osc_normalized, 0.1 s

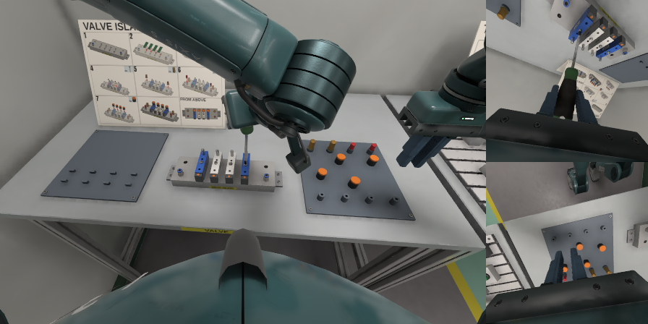R 363 -306 151, 0 1 -100, 6 100 1, 15. L 433 -9 206, 75 23 -62, -31 95 -2, 32. Base. Head 0 48. Camera 107 0 427, 67 0 -74, 0 -100 0

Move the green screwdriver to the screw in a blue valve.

[0.000, 0.000, 0.000, 0.000, 0.000, 0.000, 0.72, -0.001, 0.004, 0.000, -0.004, -0.004, -0.097, 0.67, 0.000, 0.000, 0.000, 0.000, 0.000]
